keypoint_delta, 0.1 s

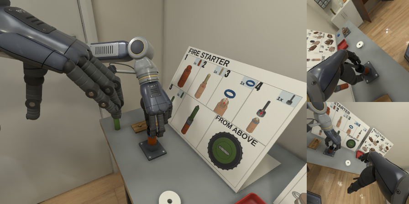R -119 137 216, 0 100 0, 98 0 20, 96, tips 15 -12 123, 21 106 124, 4 106 125, -13 107 122, -28 104 102. L -8 334 402, 0 100 1, -38 -1 93, 36, tips 15 -21 124, 24 -72 125, 6 -73 125, -10 -40 66, -22 -39 60. Camera 421, -1 51 86, 100 1 0

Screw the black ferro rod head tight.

R500500500500500500500500500 L499500500487501486513500512t500500500i500500500m500500500r500500500l500500500
